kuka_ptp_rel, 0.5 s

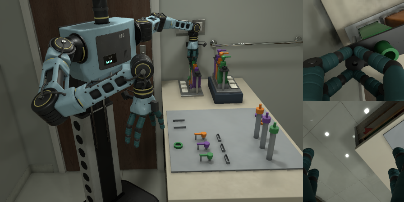R joints 55 45 -44 104 70 -114 -44, 470 -230 248, 0 0 -100, 0 100 0, 112, tips 19 -66 131, 19 66 131, -19 66 131, -19 -66 131. L joints 88 118 -108 51 104 -75 36, 40 778 158, 0 0 -100, 26 -96 0, 1, tips 20 8 129, 19 -9 130, -19 -6 128, -19 5 128. Torso joints 787. Base. Camera 983 -803 720, -58 69 -43, 78 63 -4

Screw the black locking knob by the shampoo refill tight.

R: PTP_REL {A1 0.04, A2 -0.09, A3 -0.03, A4 0.15, A5 0.00, A6 -0.10, A7 0.21}
L: PTP_REL {A1 0.26, A2 -0.36, A3 -0.35, A4 -0.80, A5 0.21, A6 -0.25, A7 -0.02}
L: GRIP(14.2)
L: SET_thumb({thumb_x -1.4, thumb_y 1.5, thumb_z 0.1})
L: SET_index({index_x 0.0, index_y -1.3, index_z 0.7})
L: SET_middle({middle_x 0.0, middle_y -1.6, middle_z 0.1})
L: SET_ring({ring_x 0.0, ring_y 1.5, ring_z 0.9})
